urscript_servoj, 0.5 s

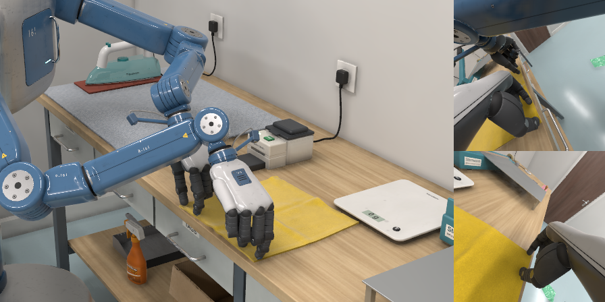R joints 40 32 -27 89 10 -94 60, 853 -422 23, 2 -1 -100, 72 -70 2, 22, tips 22 36 176, 22 97 178, 9 62 106, -14 57 93, -30 56 85. L joints 71 7 -87 92 44 -64 46, 672 -257 23, 1 -1 -100, -72 69 -1, 23, tips 21 -35 177, 22 -96 178, 9 -62 105, -14 -57 94, -30 -56 84. Torso joints 374. Camera 1087 -1849 861, -19 90 -39, 98 21 2
servoj([0.6969, 0.5592, -0.4700, 1.5519, 0.1665, -1.6459, 1.0430]) # right
rq_move(214) # right
set_thumb([0.022, 0.036, 0.176]) # right
set_index([0.022, 0.097, 0.178]) # right
set_middle([0.009, 0.062, 0.106]) # right
set_ring([-0.014, 0.057, 0.093]) # right
set_little([-0.030, 0.056, 0.085]) # right
servoj([1.2349, 0.1211, -1.5111, 1.6090, 0.7736, -1.1114, 0.8070]) # left
rq_move(213) # left
set_thumb([0.021, -0.035, 0.177]) # left
set_index([0.022, -0.096, 0.178]) # left
set_middle([0.009, -0.062, 0.105]) # left
set_ring([-0.014, -0.057, 0.094]) # left
set_little([-0.030, -0.056, 0.084]) # left
set_torso([0.374])

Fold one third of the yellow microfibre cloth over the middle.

servoj([0.6881, 0.5569, -0.4727, 1.5625, 0.1602, -1.6498, 1.0500]) # right
rq_move(232) # right
set_thumb([0.021, 0.042, 0.176]) # right
set_index([0.021, 0.090, 0.178]) # right
set_middle([0.008, 0.062, 0.106]) # right
set_little([-0.030, 0.056, 0.084]) # right
servoj([1.2328, 0.1105, -1.5110, 1.5871, 0.7740, -1.1022, 0.7985]) # left
rq_move(237) # left
set_thumb([0.021, -0.045, 0.176]) # left
set_index([0.022, -0.089, 0.178]) # left
set_middle([0.009, -0.063, 0.105]) # left
set_little([-0.030, -0.055, 0.084]) # left
